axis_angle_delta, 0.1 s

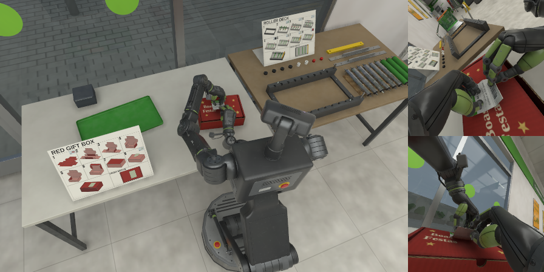R 515 33 120, 91 -1 -41, 38 -33 86, 0, tips 16 41 123, 28 52 125, 4 52 125, -12 48 120, -27 52 109. L 578 39 100, 0 -1 -100, 0 100 -1, 16, tips 15 -31 124, 21 -60 124, 4 -63 125, -12 -63 122, -28 -65 109. Base. Camera -412 398 1319, 53 -15 -83, -24 -97 2

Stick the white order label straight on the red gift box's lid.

right position: 0.0 0.0 0.0; rotation: -0.71 -0.63 0.31 0.1; gripper: 1.9; thumb: -0.1 -1.3 0.0; index: -0.4 1.4 0.0; middle: 0.0 1.3 0.0; ring: 0.0 1.3 0.1; little: 0.0 1.2 0.0
left position: 0.0 0.1 -0.5; rotation: 0.97 0.25 0.07 0.3; gripper: 1.0; thumb: 0.0 -0.7 -0.1; index: 0.0 0.1 0.0; middle: 0.0 0.2 0.0; ring: 0.0 0.0 0.0; little: 0.0 0.0 0.0
base: 0.0 0.0 0.0
